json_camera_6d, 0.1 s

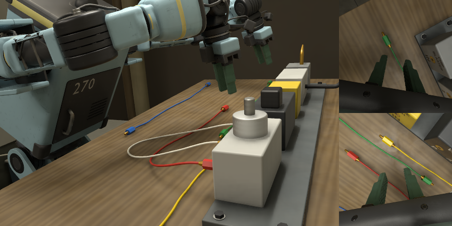R 145 -64 792, 25 91 32, 36 22 -91, 32. L 347 -191 1150, 39 84 37, 38 22 -90, 32. Base. Camera 263, -9 -96 -27
{"right": {"position": [0.145, -0.064, 0.792], "rotation": [0.899, -0.345, 0.269, 0.356, 0.220, -0.908], "gripper": 0.032}, "left": {"position": [0.347, -0.191, 1.150], "rotation": [0.839, -0.489, 0.237, 0.381, 0.218, -0.899], "gripper": 0.032}, "base": [0.000, 0.000, 0.000]}

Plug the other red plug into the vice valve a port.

{"right": {"position": [0.147, -0.068, 0.816], "rotation": [0.850, -0.370, 0.376, 0.467, 0.196, -0.862], "gripper": 0.033}, "left": {"position": [0.354, -0.189, 1.159], "rotation": [0.798, -0.485, 0.358, 0.498, 0.194, -0.845], "gripper": 0.032}, "base": [0.000, 0.000, 0.000]}
